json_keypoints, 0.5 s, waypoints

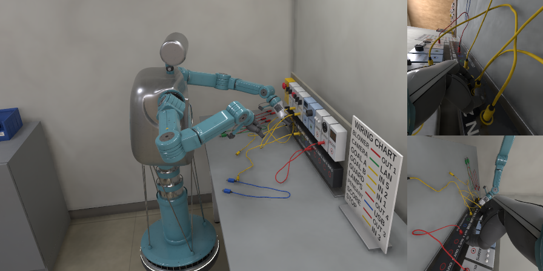R 441 -343 229, 67 1 -74, -1 100 0, 11, tips 17 28 107, 17 66 108, 6 43 74. L 677 32 72, 62 -2 -79, 4 100 0, 2, tips 21 -34 107, 19 -57 107, 7 -45 62. Base. Camera 142 -1714 921, 3 90 -44, 99 -8 -9
{"right": {"points": [361.1, -344.3, 318.3, 441.5, -359.2, 229.1, 441.2, -327.8, 229.1], "thumb": [17.5, 28.1, 106.6], "index": [17.5, 65.7, 107.9], "middle": [5.8, 43.2, 74.2]}, "left": {"points": [603.1, 34.5, 166.7, 677.3, 42.8, 72.1, 676.6, 20.7, 72.1], "thumb": [21.2, -33.7, 106.7], "index": [18.5, -56.8, 107.3], "middle": [6.6, -45.0, 62.3]}, "base": [0.0, 0.0, 0.000]}

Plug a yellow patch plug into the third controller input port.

{"right": {"points": [363.1, -344.4, 317.2, 443.3, -359.5, 227.8, 443.1, -327.7, 227.8], "thumb": [17.9, 28.1, 106.6], "index": [17.4, 65.6, 107.9], "middle": [5.7, 43.8, 73.7]}, "left": {"points": [604.4, 34.3, 166.6, 678.9, 41.7, 72.2, 678.2, 21.6, 72.2], "thumb": [17.4, -31.7, 105.7], "index": [17.6, -61.7, 107.3], "middle": [6.6, -42.0, 70.4]}, "base": [0.2, 0.0, 0.000]}
